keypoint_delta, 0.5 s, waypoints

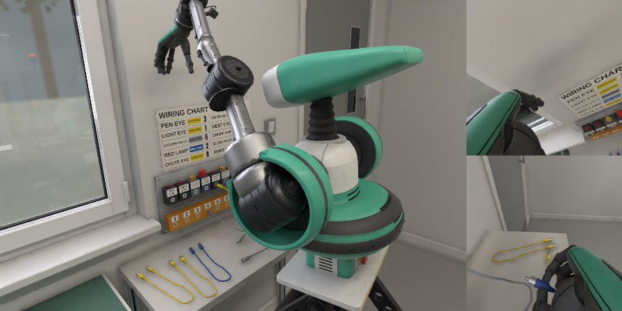R 200 505 1161, -28 85 45, 90 7 43, 2, tips 19 34 106, 18 57 109, 7 45 62, -10 43 56, -22 42 51. L -178 -24 982, -2 100 2, 79 3 -61, 96, tips 15 12 123, 21 -106 124, 4 -106 125, -13 -107 122, -28 -104 102. Base. Camera 666, -1 27 96, 100 5 0

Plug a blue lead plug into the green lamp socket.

R523485532503501501495501498t501507497i501494497m500500500r500500500l501499500 L500500500 B500500500
